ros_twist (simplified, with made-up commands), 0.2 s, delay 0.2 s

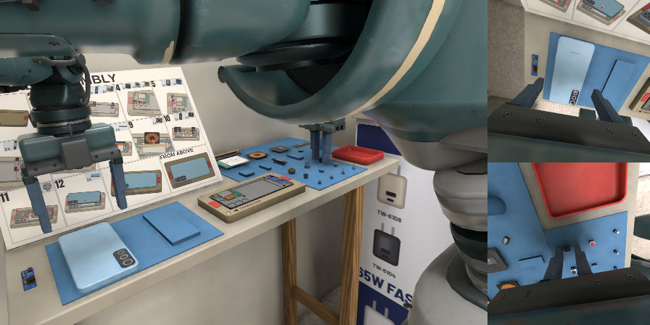R 395 -219 20, 0 0 -100, -100 -1 0, 22. L 362 341 74, 0 0 -100, 1 -100 0, 92. Base. Camera -116 395 271, 77 -56 -31, -60 -80 -6

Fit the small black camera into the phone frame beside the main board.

right_twist: {linear: {x: 0.000, y: 0.000, z: 0.000}, angular: {x: 0.00, y: 0.00, z: 0.00}}
right_gripper: {position: 0.007}
left_twist: {linear: {x: 0.000, y: 0.000, z: 0.000}, angular: {x: 0.00, y: 0.00, z: 0.00}}
left_gripper: {position: 0.092}
cmd_vel: {linear: {x: 0.000, y: 0.000}, angular: {z: 0.00}}
